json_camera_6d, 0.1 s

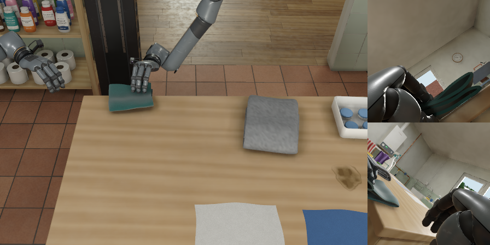R -421 -120 1364, 48 84 25, 58 -8 -81, 30, tips 17 24 123, 26 70 125, 6 70 125, -15 71 121. L -161 -113 1407, -17 94 -30, 9 32 94, 8, tips 16 -32 124, 24 -57 126, 6 -57 126, -13 -54 123. Camera 1803, 0 -70 -71
{"right": {"position": [-0.421, -0.120, 1.364], "rotation": [0.664, -0.531, 0.526, 0.576, -0.085, -0.813], "gripper": 0.030, "thumb": [0.017, 0.024, 0.123], "index": [0.026, 0.070, 0.125], "middle": [0.006, 0.070, 0.125], "ring": [-0.015, 0.071, 0.121]}, "left": {"position": [-0.161, -0.113, 1.407], "rotation": [-0.981, -0.137, 0.136, 0.087, 0.318, 0.944], "gripper": 0.008, "thumb": [0.016, -0.032, 0.124], "index": [0.024, -0.057, 0.126], "middle": [0.006, -0.057, 0.126], "ring": [-0.013, -0.054, 0.123]}}

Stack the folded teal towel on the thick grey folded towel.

{"right": {"position": [-0.421, -0.120, 1.364], "rotation": [0.664, -0.531, 0.526, 0.576, -0.084, -0.813], "gripper": 0.030, "thumb": [0.017, 0.023, 0.123], "index": [0.025, 0.070, 0.125], "middle": [0.006, 0.070, 0.124], "ring": [-0.015, 0.071, 0.121]}, "left": {"position": [-0.161, -0.112, 1.408], "rotation": [-0.981, -0.139, 0.134, 0.086, 0.308, 0.947], "gripper": 0.000, "thumb": [0.020, -0.061, 0.112], "index": [0.022, -0.036, 0.117], "middle": [0.006, -0.048, 0.121], "ring": [-0.012, -0.047, 0.120]}}
